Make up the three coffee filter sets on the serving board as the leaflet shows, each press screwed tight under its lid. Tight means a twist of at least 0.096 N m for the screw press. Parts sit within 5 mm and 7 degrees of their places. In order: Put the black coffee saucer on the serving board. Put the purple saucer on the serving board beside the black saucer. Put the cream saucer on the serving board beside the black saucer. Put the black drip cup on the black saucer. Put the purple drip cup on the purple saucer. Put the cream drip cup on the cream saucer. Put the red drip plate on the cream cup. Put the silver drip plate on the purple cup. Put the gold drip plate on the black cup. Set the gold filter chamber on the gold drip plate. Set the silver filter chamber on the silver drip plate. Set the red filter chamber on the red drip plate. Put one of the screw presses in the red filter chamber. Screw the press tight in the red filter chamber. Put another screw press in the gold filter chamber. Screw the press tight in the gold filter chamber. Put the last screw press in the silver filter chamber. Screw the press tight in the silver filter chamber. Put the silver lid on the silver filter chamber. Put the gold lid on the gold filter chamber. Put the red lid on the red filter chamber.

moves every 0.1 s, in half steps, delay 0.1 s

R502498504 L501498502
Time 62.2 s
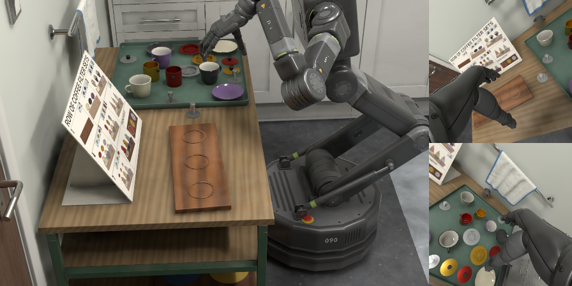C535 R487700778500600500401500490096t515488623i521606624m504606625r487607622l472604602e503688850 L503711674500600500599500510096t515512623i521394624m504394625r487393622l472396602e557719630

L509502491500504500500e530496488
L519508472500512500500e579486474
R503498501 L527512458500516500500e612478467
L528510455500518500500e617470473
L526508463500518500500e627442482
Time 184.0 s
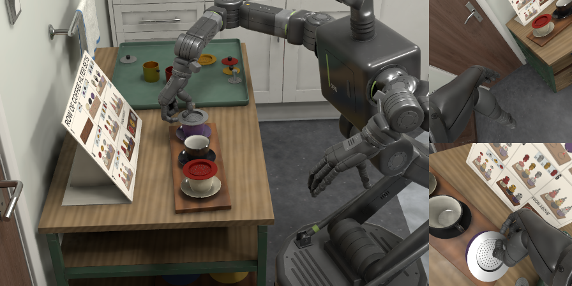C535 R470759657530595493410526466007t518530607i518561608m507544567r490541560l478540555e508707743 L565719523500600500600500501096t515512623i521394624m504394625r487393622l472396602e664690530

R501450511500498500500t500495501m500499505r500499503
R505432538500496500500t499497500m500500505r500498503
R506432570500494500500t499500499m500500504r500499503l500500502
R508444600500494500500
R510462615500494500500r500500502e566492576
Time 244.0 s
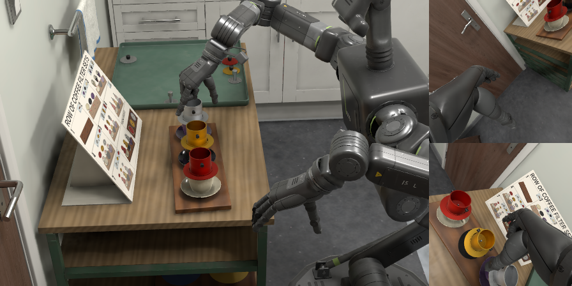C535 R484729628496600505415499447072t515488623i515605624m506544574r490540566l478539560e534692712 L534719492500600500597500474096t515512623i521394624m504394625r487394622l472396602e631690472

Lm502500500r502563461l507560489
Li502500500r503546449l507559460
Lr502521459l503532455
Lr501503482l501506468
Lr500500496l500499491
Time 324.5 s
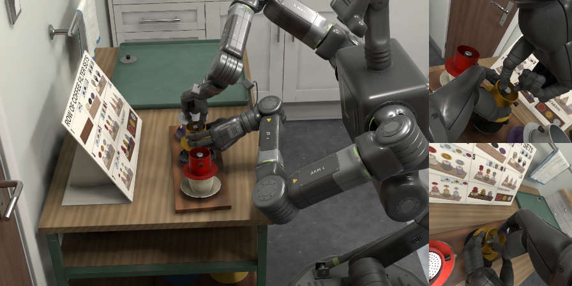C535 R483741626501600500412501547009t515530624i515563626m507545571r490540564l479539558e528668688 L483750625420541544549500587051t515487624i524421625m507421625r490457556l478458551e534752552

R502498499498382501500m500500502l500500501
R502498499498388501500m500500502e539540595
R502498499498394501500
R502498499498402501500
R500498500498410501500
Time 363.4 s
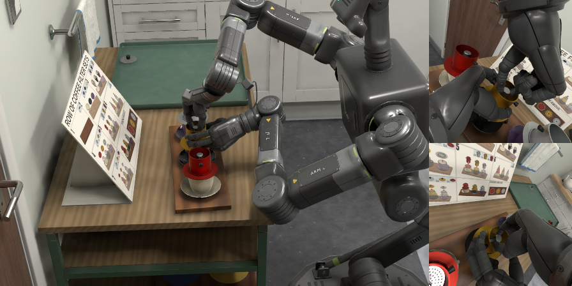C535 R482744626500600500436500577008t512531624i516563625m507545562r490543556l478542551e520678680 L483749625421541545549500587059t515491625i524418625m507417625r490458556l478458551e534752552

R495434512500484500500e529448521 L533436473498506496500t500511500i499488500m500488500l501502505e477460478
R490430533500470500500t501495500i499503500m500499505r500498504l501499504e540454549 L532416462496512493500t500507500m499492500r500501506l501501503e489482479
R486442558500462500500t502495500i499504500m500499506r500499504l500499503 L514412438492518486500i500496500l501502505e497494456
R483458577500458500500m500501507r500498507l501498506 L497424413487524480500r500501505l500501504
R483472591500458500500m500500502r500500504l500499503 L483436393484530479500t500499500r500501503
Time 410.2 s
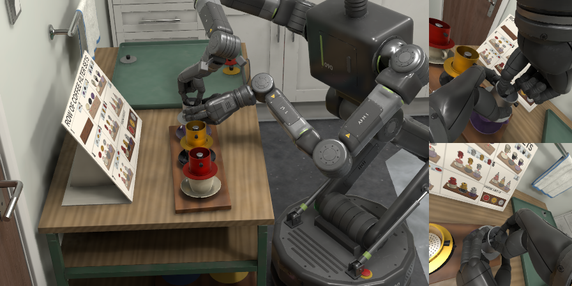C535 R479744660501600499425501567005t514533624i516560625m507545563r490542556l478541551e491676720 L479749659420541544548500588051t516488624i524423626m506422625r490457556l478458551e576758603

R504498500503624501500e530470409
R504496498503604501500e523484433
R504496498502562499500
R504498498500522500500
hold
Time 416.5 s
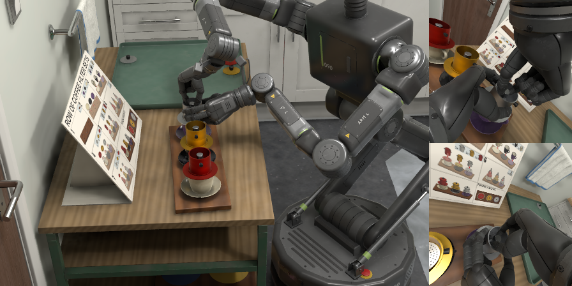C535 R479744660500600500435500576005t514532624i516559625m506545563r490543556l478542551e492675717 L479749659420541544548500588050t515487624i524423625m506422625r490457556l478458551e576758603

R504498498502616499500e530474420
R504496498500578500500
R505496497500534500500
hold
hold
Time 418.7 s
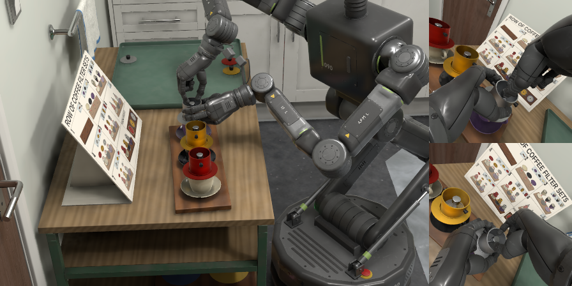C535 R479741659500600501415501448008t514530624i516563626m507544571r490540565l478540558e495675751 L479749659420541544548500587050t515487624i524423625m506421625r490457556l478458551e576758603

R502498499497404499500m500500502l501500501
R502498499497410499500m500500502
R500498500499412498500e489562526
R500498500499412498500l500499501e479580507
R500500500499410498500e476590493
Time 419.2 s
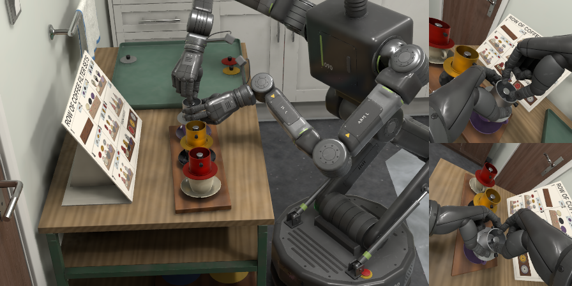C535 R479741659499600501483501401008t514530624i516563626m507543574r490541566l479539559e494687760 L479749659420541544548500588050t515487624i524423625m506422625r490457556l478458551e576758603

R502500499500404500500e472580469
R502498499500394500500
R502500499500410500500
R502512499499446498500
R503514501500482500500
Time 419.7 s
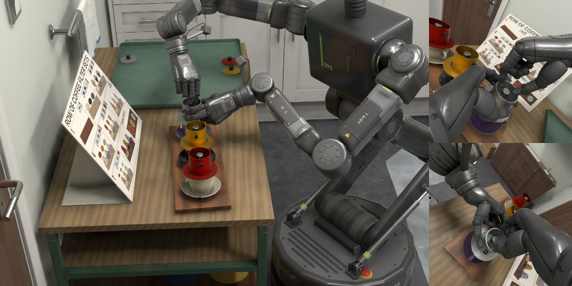C535 R479742659500600500549500413008t514530624i516563626m507543574r490541566l478539560e488700751 L479749659420541544548500588050t515487624i524423625m506422625r490457556l478458551e576758603

hold
R501502502t501500501
hold
Rt501500500
hold
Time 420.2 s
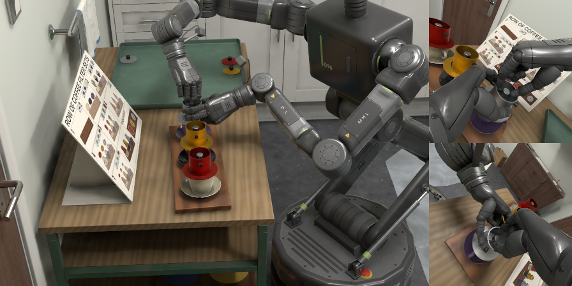C535 R479744659500600500552500414008t515530624i516563626m507543574r490541566l478539560e488700751 L479749659420541544548500588050t515487624i524423625m506422625r490457556l478458551e576758603

hold
R504498498t500503500i500496500
R503500496t500505500i500494500
R503502496
Rt500503499i500497499
R502502499t500507498i501494498m500500498r500500498l501501498
Rm500500497r500500497
Rl501500497
Rm500500497r500500497l500500497
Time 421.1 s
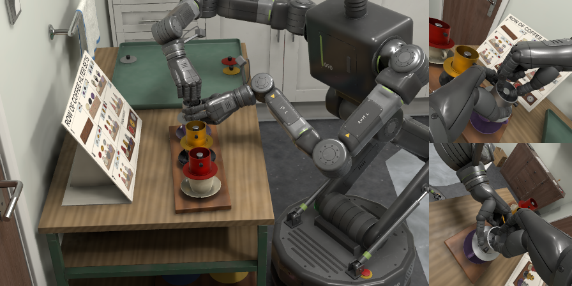C535 R479744659500600500552500414006t515531625i516560626m507544571r490541564l479539557e488700751 L479749659420541544548500588050t515487624i524423625m506421625r490457556l478458551e576758603

Lt501470494
Rm500500497r500500497l500500498
R503500501500522500500t501517494i502485494m500500497r500501498l500501498
R503500501501562502500t503531487i505472486
R503500501499592503500t506542477i509461475m500500497r500501498l500501498e521482557
R503498501498600501500m500500497r500501497l500501498
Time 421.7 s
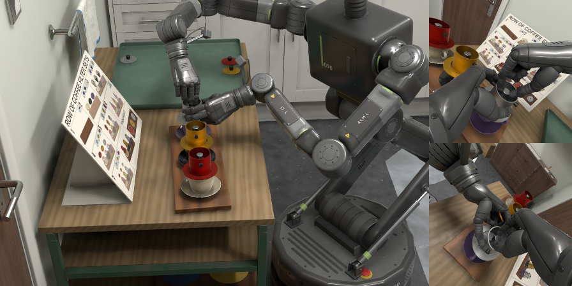C535 R479744659499600501513501401003t512533624i517558625m507544567r490541560l478540554e490699757 L479749659420541544548500588050t515487624i524423625m506422625r490457556l478458551e576758603

R503498501498596501500t509542477m500500497
R502498499498594501500r499501498l500501498
R502498499498594501500m500501498r499501498
R502498499498570501500
R502498499498538501500
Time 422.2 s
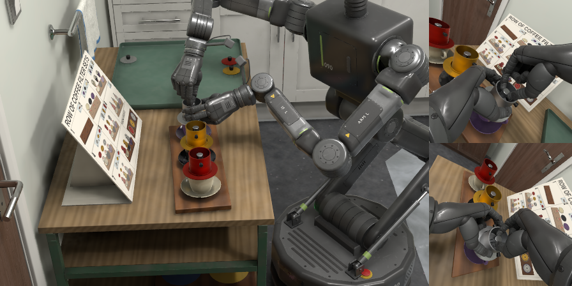C535 R479744659499600500450500413003t510534623i516558625m507545563r490543556l478542551e492695760 L479749659420541544548500587051t515488624i524423625m506422625r490457556l478458551e576758603

Rt513541477i508462476
R500498500
hold
R502498499502502499500
R502498499502512499500t514541477
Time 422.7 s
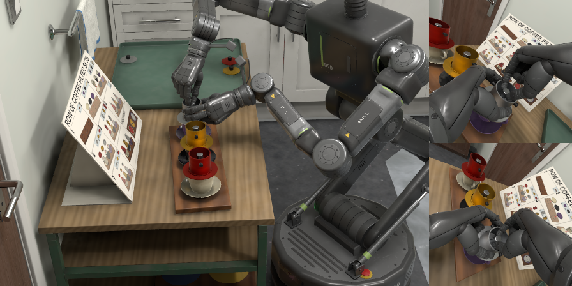C535 R479744659500600500445500416003t510534623i516558625m507545563r490543556l478542551e492695759 L479749659420541544548500587051t515488624i524423625m506422625r490457556l478458551e576758603

R504498498502522499500
R504498500502526499500
R504498500502526499500
R503498501500526500500
R502498499500528500500
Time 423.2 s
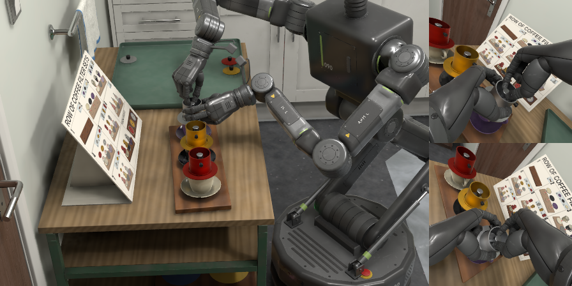C535 R478744660500600500429501430003t512533624i516558625m507545563r490543556l478542551e491693756 L479749659420541544548500587051t515488624i524423625m506422625r490457556l478458551e576758603

R504500498500528500500t514541477i508462477
R504500498502528499500
R504500498501526502500
R504500498501526502500e496486475
R504500498500526500500
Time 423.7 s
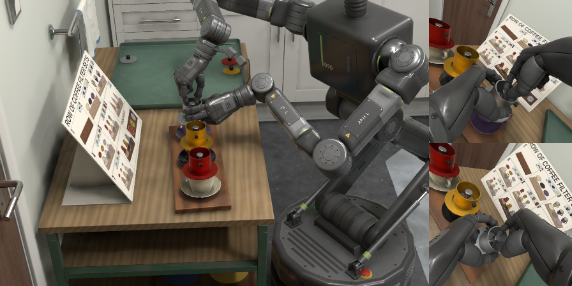C535 R478744660500600501416500446004t517533624i516558625m507545563r490543556l478542551e489692752 L479749659420541544548500588050t515487624i524423625m506422625r490457556l478458551e576758603

R504500498502526499500
R504500498500526500500
R505498497500526500500
R505498497500528500500t504541477
R505498497500528500500
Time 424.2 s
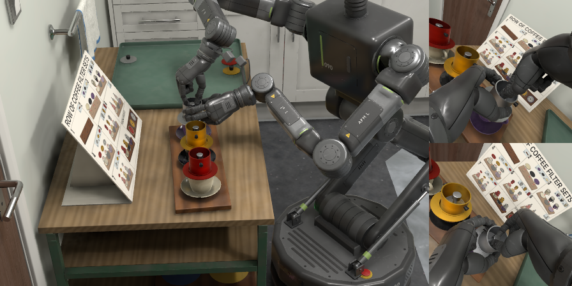C535 R478744660500600501406501466003t520533624i516559625m507545563r490543556l478542551e488690746 L479749658420541544548500588050t515487624i524423625m506422625r490457556l478458551e577758603

R504498495500526500500
R505498497500526500500
R505500497500526500500
R505500497500528500500
R504500495502528499500e497488470
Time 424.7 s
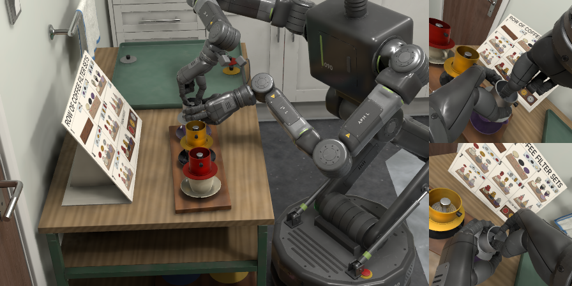C535 R479744660500600500401500488003t518534624i516559625m507545563r490543556l478542551e487689740 L479749658420541544548500588050t515487624i524423625m506421625r490457556l478458551e576758603

R504500495502528499500
R504500495500526500500
R504500498500526500500
R504500498500526500500
R504500498500526500500
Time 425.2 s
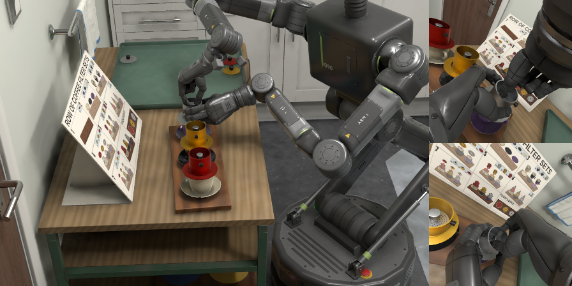C535 R479744660500600501401500512003t515534624i516559625m507545563r490543556l478542551e487687733 L479749659420541544548500587050t515487624i524423625m506421625r490457556l478458551e576758603

R503500496499520498500
R504500498501514497500t508540478i509460476
R504500498502510499500
R504500498500508500500
R504500498500508500500
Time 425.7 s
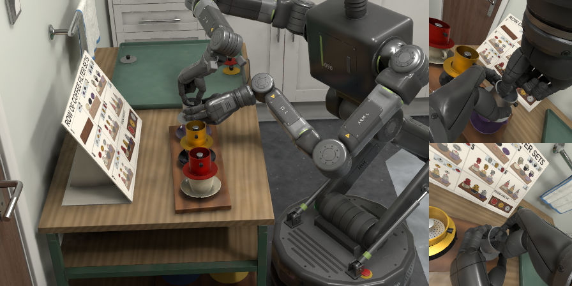C535 R479744660500600501403500522003t513534623i516559625m507545563r490543556l478542551e487687730 L479749659420541544549500587050t515487624i524423625m506421625r490457556l478458551e576758603

R504500500499510498500e501496490
R504500500502518499500t511540478e503484485
R503500501502524499500e507472476
R504500498502526499500e508468473
R504500498500524500500e512466475
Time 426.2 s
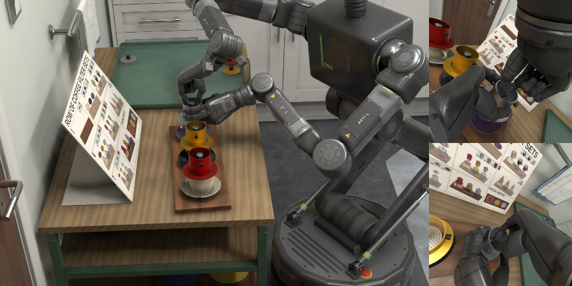C535 R479744660500600501408500538003t512535623i516559625m507545563r490543556l478542551e488683726 L479749659420541544549500587050t515487624i524423625m506421625r490457556l478458551e576758603

R503498501500520500500
R503498501499514498500t514540478i509461476e507484487
R503500501499510498500
R502500499500510500500e504490491
R504498498500510500500e506488486
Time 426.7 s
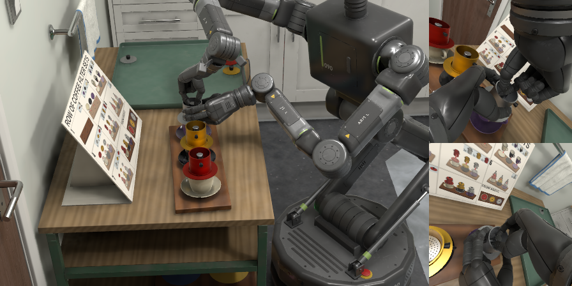C535 R479744660500600500412500547003t511534623i516559625m507545563r490543556l478542551e490679723 L479749659420541545549500587050t515487624i524423625m506421625r490457556l478458551e576758603

R502498499500500500500e499500503 L502498499500500500500
hold
R503498501t515540477
hold
hold
Rt515540478i508463478 Lt502471494i498514497
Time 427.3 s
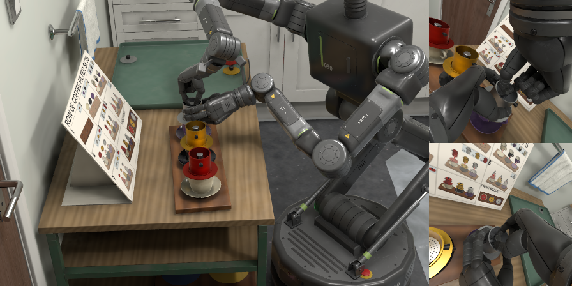C535 R479744660500600500412500547003t512534623i516559625m507545563r490543556l478542551e490679723 L479749659420541545549500587051t515487624i524423625m506421625r490457556l478458551e576758603

Rt508520493i503481492 Lt501486499i499507499m500507499
R502498499500502500500t499500500i499500500 Lt500501500i501500500m500500501
Rt500499500i500501500 Li500499500m500499500
Rt501499500i500502500 Lt500501500i500498500m500498500
Rt502499500i500502500 Lt500501500i499498500m500498499
R503494501t502498500i500502500 L504494500t500502500i500497500m500497500
R503472501i500502500e511472503 L517480493t500507500i500491500m500492500r500501502l500501501
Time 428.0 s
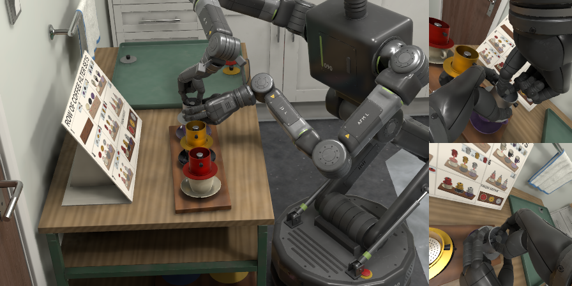C535 R479744660500600500412500547007t511531624i516562625m507545563r490543556l478542551e490679723 L479749659420541545549500587056t515491624i524420626m506419625r490457556l478458551e576758603

R500446504t501497499e520452507 L532460483500502500500t500511500i500487500m500487500r500502506l501502505
R478428519500502500500t501498500m500500502r500499502l500499501 L545432474498504496500t500509500i500488500r500502504l500502504
R455428538500506500500t501497500i499503500m500498504l501498503 L555414468495508491500r500502507l501502504e496458454
R429446563500510500500t502496501i500504500m500499503r500498506l501498505 L566416453490512485500t500501500l500501504e505448438
R416462581500510500500m499499507r500499504l500500504 L574430435487516480500r500501505e523444420
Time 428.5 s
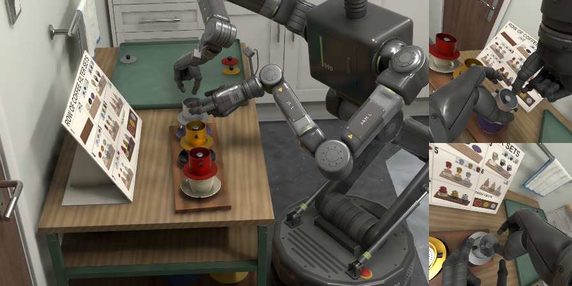C535 R473732664501600500413500549012t513528624i515565625m507544566r490542558l478540553e493672731 L488737654423544546552500586080t515501624i524406626m506406625r490460562l478461556e577752594

R412480590500510500500i500502500l500500503 L584444423486518478500e541448412
R413492592501510502500r500500502 L589454420484520479500l501500502e551452413
R418498596501510502500m500500502r500500502l500500502 L593464416484520479500e567454414
R421500602501510502500t501500500m500500502r500500502 L596472412481520478500e580456416
R427500605501510502500m500500502r500500502 L596476412481518478500e590454422
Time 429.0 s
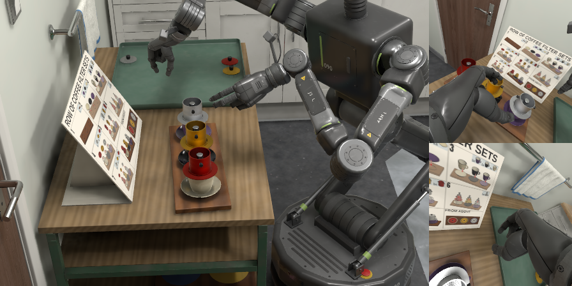C535 R452729686501600500417501556016t514525624i515568626m506543572r490541563l478540557e494676750 L508726636440562550564500577080t515501625i524405626m506406625r490460566l479461560e590741574

R433502608501510502500r500500502l501500501 L595476415482520480500e595456431
R436506609501510502500m500501501 L592476417482520480500e599456440
R439512606501510502500 L585478418481520481500e601456448
R441518606499510503500r500500501l500499501 L588480414479518482500
R444522607500510500500m500500501 L590482411479518482500
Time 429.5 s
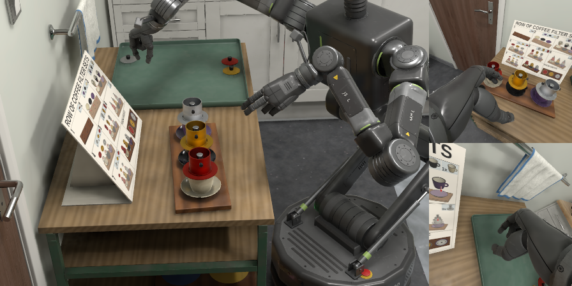C535 R436731712501600500422500563016t515525624i515568625m506544574r490541565l479540559e497684765 L530722616458578547575500566080t515501625i524405626m506406625r490460566l479461560e614730560

R449524612500510500500 L594482409480518484500
R451522612501510502500 L594484409480520484500
R456524612501510502500 L596490412478520485500
R458524611501508502500 L595494415478518485500
R460528612501510502500 L594496418476518485500
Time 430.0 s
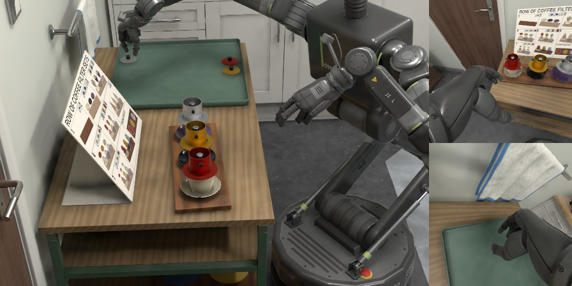C535 R423737739501600500428501569016t515525624i515568625m506543574r490541566l478539560e501692775 L553719594476590537584501554080t515501625i524405626m506406625r490460566l479461560e644722557

R466532614501510502500 L593494420476518485500
R472534617501510502500 L596492421477518487500
R479532621501510502500 L596492421477518487500
R483532620499510503500 L595496424475520488500e645366588
R484536618500510500500 L595498424474518489500e621370598
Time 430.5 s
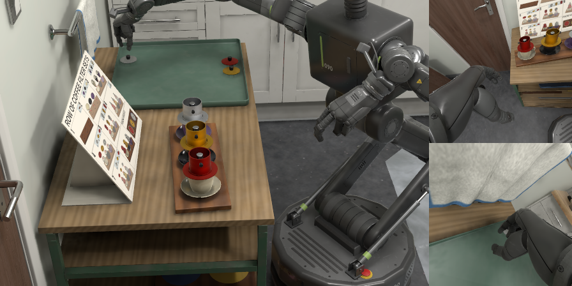C535 R416745767501600500433500574016t515525624i515568625m506543574r490541566l478539560e505699782 L575718575490597522591500541080t515501625i524405626m506406625r490460566l479461560e677703569

R483542616500508500500 L594500425476516493500
R482546614501510502500 L590500427476516493500
R490552603501510502500 L578502433480516493500
R496552586501508502500 L565502443483514493500
R502550563501506502500 L541502462489508497500
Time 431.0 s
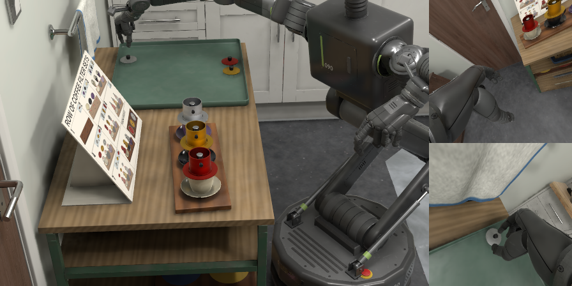C535 R412758795501600500440501580016t515525624i515568625m506543574r490541566l478539560e506703783 L597719556499600503596500527080t515501625i524405626m506406625r490460566l479461560e692689586

R501546540501506502500
R501530520
R499512507
R500500500
hold
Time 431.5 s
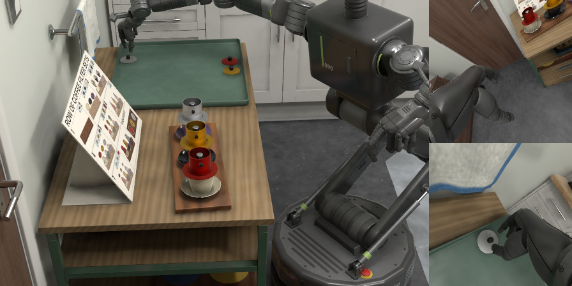C535 R412764801500600500442500581016t515525624i515568625m506543574r490541566l478539560e506704783 L600719554499600500597501526080t515501625i524405626m506406625r490460566l479461560e693689588

hold
hold
hold
R499498498 L499500498
R498498496 L498502496
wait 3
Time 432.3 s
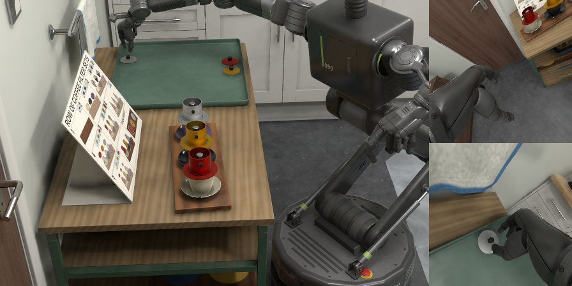C535 R412764801500600500442500581016t515525624i515568625m506543574r490541566l478539560e505704783 L599719554500600500597500526080t515501625i524405626m506406625r490460566l479461560e693689587

R502512499
R503526496
R503532496
R501526497500498500500
R500518500
R498514501t500502500i500497500
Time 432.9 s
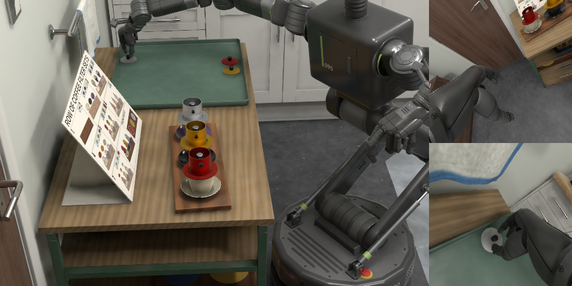C535 R412771801500600500441500581016t515525624i515568625m506543574r490541566l478539560e505706782 L599719554499600500597500526080t515501625i524405626m506406625r490460566l479461560e693689587

R499508498t500504500i500495500
R499504498t500504500i500495500
Rt500504500i500495500
Rt500504500i500494500
Ri500494500
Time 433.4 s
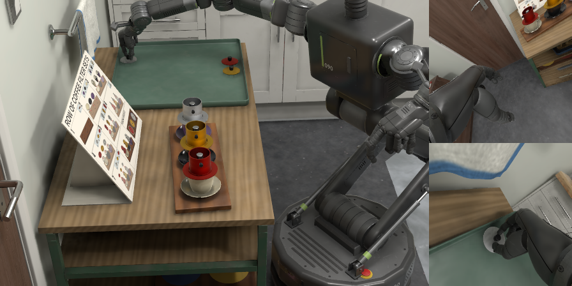C535 R412772801500600500441500581007t515530624i516561626m506543574r490541566l478539560e504706781 L599719554499600500597500526080t515501625i524405626m506406625r490460566l479461560e693689587

Rt500503500i501494500
Rt499500500i501498499
Rt500505499i501495498m500500499r500500499l501500499
Rt501509497i501491496m500500497r500500497l501500497
R504488498t501512496i501489496
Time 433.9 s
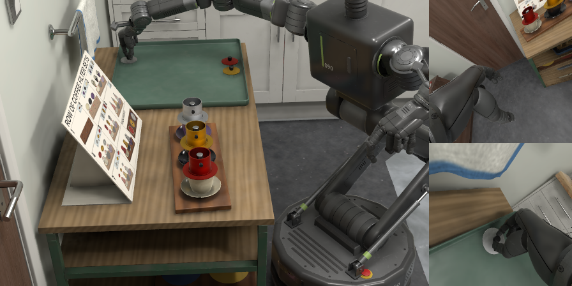C535 R412772801500600500441500581005t515531624i516558625m506544573r490541565l479539559e504706781 L599719554499600500597500526080t515501625i524405626m506406625r490460566l479461560e693689587

R508468498m500500497r500500497
R514444483500498500500t501511497m500500497r500500497l501501497
R522428456500494500500m500500497
R529424428500492500500m500500497r500500497
R535426409500490500500m500500497r500501497l500500498
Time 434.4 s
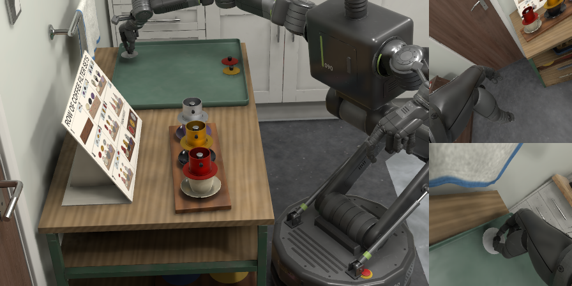C535 R415762796500600500439500580004t515532624i516557625m506544569r490540561l479540555e509705787 L599719554500600500597500526080t515501625i524405626m506406625r490460566l479461560e693689587

R539434400499490498500
R542444393499490498500m500500497r500501497l500500498
R543454390501490497500
R542458389501490497500m500500497r500501498l500501499
R541460390499490498500
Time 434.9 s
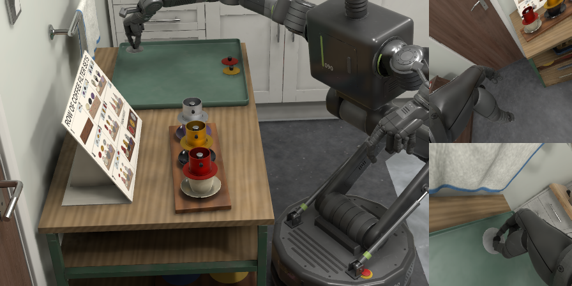C535 R425747769500600500433500574004t515532624i516557625m506544565r490542557l479540552e512705789 L599719554500600500597500526080t515501625i524405626m506406625r490460566l479461560e693689587

R536464394499490498500
R535470404499490498500t502511497m500501498r499501499l500501499e482480483
R531472415499492498500e482478480
R525478437e487482484
R514490467e493492490
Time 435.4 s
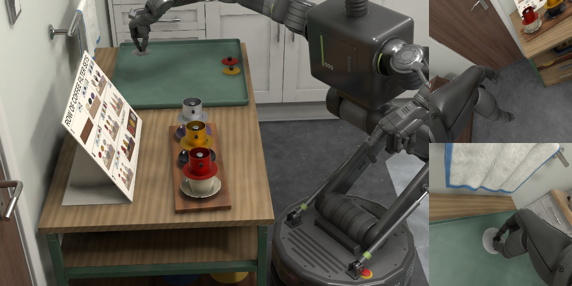C535 R433740748500600500428500569004t516532624i516557625m506545563r489543556l478542551e508701785 L599719554500600500597500526080t515501625i524405626m506406625r490460566l479461560e693688587

Re498498496
R500500500
hold
hold
hold
